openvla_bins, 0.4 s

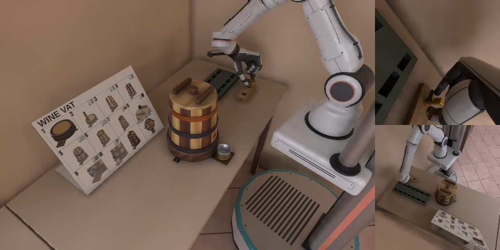R 324 -231 1298, 37 86 35, 67 -51 54, 16, tips 21 40 176, 21 93 178, 9 62 105, -14 57 94, -30 55 84. Camera 1533, 0 -73 -68

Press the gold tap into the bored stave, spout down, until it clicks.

130 128 127 128 128 128 17 128 133 127 128 123 127 128 128 127 129 128 128 128 128 128
